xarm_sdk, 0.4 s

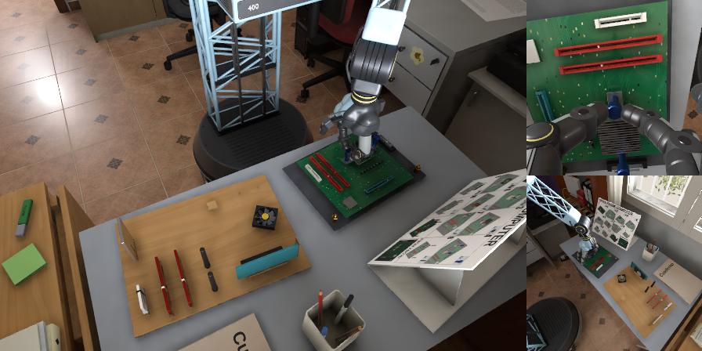R 671 -12 822, 0 0 -100, -100 9 0, 13, tips 0 -19 175, 30 95 176, 0 17 177, -30 94 177. Camera 1146 -508 1552, -55 27 -79, 45 89 -1
arm.set_servo_cartesian([671.5, -12.4, 822.5, -179.8, 0.0, -95.0])
arm.set_gripper_position(71)
arm.move_thumb(0.0, -18.9, 175.2)
arm.move_index(30.3, 94.9, 176.3)
arm.move_middle(0.0, 17.2, 177.5)
arm.move_ring(-30.3, 94.2, 176.6)

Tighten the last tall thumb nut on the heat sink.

arm.set_servo_cartesian([671.6, -12.3, 824.3, -179.8, -0.1, -89.9])
arm.set_gripper_position(87)
arm.move_thumb(0.0, -20.8, 175.3)
arm.move_index(30.3, 95.2, 176.2)
arm.move_middle(0.0, 18.0, 177.4)
arm.move_ring(-30.3, 94.8, 176.2)
